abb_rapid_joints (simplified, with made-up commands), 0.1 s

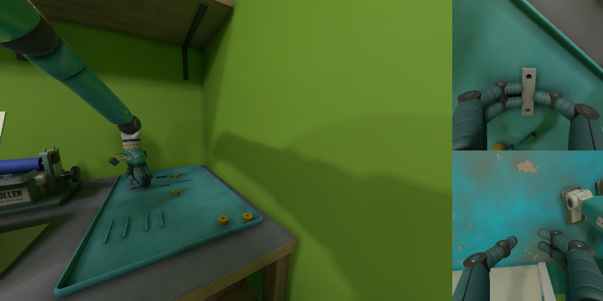R joints -1 34 -76 52 -31 -18 37, -83 -337 346, 0 0 -100, 34 94 0, 33, tips 0 -26 146, 12 24 147, -12 24 147. L joints 85 104 -121 72 -44 50 70, 308 683 803, 2 -7 -100, -28 96 -7, 13, tips 0 16 128, 12 -14 129, -12 -13 130. Torso joints 450. Base. Head 46 11. Camera 170 67 1048, 68 71 -19, 72 -70 0
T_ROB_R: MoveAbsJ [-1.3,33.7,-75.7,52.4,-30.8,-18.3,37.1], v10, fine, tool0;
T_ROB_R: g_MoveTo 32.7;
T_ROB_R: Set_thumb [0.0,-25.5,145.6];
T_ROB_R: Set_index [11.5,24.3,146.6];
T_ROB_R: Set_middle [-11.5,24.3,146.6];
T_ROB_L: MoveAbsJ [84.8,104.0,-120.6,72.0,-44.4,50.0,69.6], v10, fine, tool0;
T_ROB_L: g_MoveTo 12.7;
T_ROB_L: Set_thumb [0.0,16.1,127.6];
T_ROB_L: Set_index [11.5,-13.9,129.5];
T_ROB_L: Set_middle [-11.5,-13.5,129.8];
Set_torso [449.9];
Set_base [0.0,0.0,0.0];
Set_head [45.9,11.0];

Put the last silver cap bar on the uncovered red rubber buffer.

T_ROB_R: MoveAbsJ [-1.3,33.7,-75.7,52.5,-30.8,-18.3,37.1], v10, fine, tool0;
T_ROB_R: g_MoveTo 33.2;
T_ROB_R: Set_thumb [0.0,-25.8,145.7];
T_ROB_R: Set_index [11.5,24.5,147.1];
T_ROB_R: Set_middle [-11.5,24.5,147.1];
T_ROB_L: MoveAbsJ [85.5,104.7,-120.3,72.7,-45.4,50.7,70.3], v30, fine, tool0;
T_ROB_L: g_MoveTo 0.0;
T_ROB_L: Set_thumb [0.0,7.1,123.6];
T_ROB_L: Set_index [11.5,-6.9,126.4];
T_ROB_L: Set_middle [-11.5,-5.5,126.8];
Set_base [-0.1,0.0,0.0];
Set_head [45.9,10.9];
